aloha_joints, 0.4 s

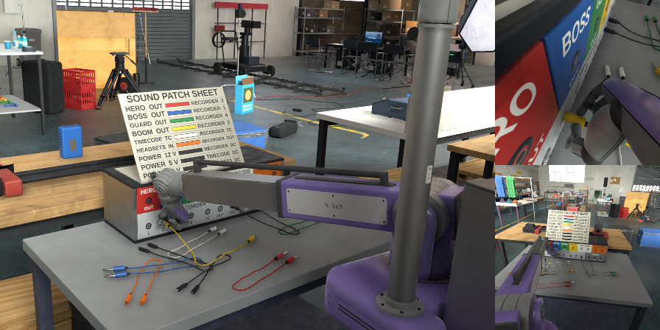R joints -21 82 308 -30 -67 124, 890 238 44, 42 31 -85, 13 -95 -28, 0, tips 17 34 106, 18 61 105, 7 33 70, -7 29 65, -17 30 57. Torso joints 654. Base. Camera -653 910 751, 81 -52 -28, -53 -85 4
[-0.369, 1.426, 0.308, -0.516, -1.170, 2.162, 0.00, 0.017, 0.034, 0.106, 0.018, 0.061, 0.105, 0.007, 0.033, 0.070, -0.007, 0.029, 0.065, -0.017, 0.030, 0.057, 0.654, 0.000, 0.000, 0.000]

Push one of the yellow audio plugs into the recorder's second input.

[-0.368, 1.426, 0.308, -0.515, -1.170, 2.161, 0.09, 0.018, 0.028, 0.104, 0.017, 0.068, 0.106, 0.007, 0.035, 0.081, -0.008, 0.031, 0.075, -0.017, 0.032, 0.068, 0.654, 0.000, 0.000, 0.000]
